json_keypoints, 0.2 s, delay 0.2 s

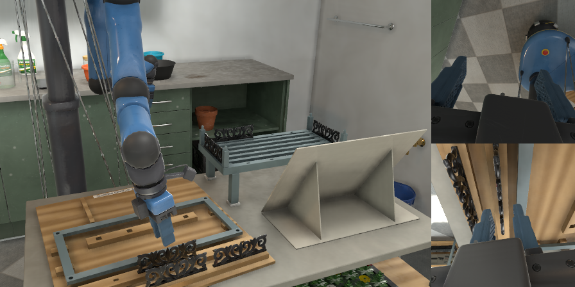R 30 -790 953, 20 4 -98, -20 98 0, 28. L 267 408 900, -21 15 -97, 34 -92 -21, 94. Base. Camera -185 -1562 1492, 37 85 -37, 92 -39 2
{"right": {"points": [6.2, -795.4, 1070.7, 35.3, -813.5, 953.3, 25.6, -766.8, 953.4]}, "left": {"points": [292.1, 391.0, 1016.0, 286.6, 356.1, 888.0, 248.3, 460.8, 911.8]}, "base": [0.0, 0.0, 0.000]}

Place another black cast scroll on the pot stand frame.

{"right": {"points": [0.0, -796.1, 1068.3, 28.9, -818.1, 951.4, 25.2, -770.6, 951.3]}, "left": {"points": [292.4, 391.1, 1016.0, 287.0, 356.2, 887.9, 248.7, 460.9, 911.7]}, "base": [-0.1, -0.1, 0.000]}
